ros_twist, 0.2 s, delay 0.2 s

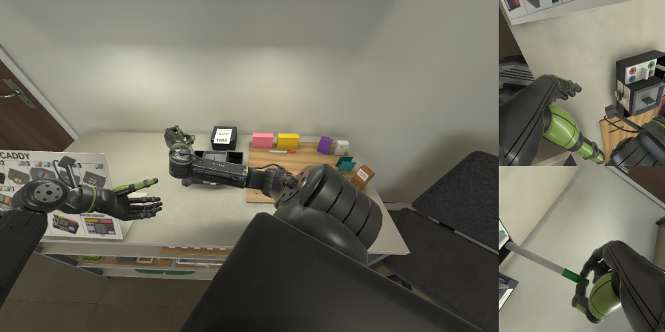R 573 -422 193, 25 -95 -17, 97 25 0, 2, tips 17 34 106, 18 57 108, 6 45 62, -10 43 56, -22 42 51. L 464 -177 178, -46 -85 -24, -28 -12 95, 96, tips 15 12 123, 21 -106 124, 4 -106 125, -13 -107 122, -28 -104 102. Base. Head -58 47. Camera 66 -70 621, 36 -58 -73, -85 -53 0

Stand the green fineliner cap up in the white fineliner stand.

right_twist: {linear: {x: 0.000, y: 0.002, z: -0.002}, angular: {x: 0.00, y: 0.00, z: -0.02}}
right_gripper: {position: 0.000}
right_thumb: {thumb_x: 0.000, thumb_y: 0.000, thumb_z: 0.000}
right_index: {index_x: 0.000, index_y: 0.000, index_z: 0.000}
right_middle: {middle_x: 0.000, middle_y: 0.000, middle_z: 0.000}
right_ring: {ring_x: 0.000, ring_y: 0.000, ring_z: 0.000}
right_little: {little_x: 0.000, little_y: 0.000, little_z: 0.000}
left_twist: {linear: {x: 0.000, y: 0.000, z: 0.000}, angular: {x: 0.00, y: 0.00, z: 0.00}}
left_gripper: {position: 0.096}
left_thumb: {thumb_x: 0.000, thumb_y: 0.000, thumb_z: 0.000}
left_index: {index_x: 0.000, index_y: 0.000, index_z: 0.000}
left_middle: {middle_x: 0.000, middle_y: 0.000, middle_z: 0.000}
left_ring: {ring_x: 0.000, ring_y: 0.000, ring_z: 0.000}
left_little: {little_x: 0.000, little_y: 0.000, little_z: 0.000}
cmd_vel: {linear: {x: 0.000, y: 0.000}, angular: {z: 0.00}}
head: {pan: 0.00, tilt: 0.00}
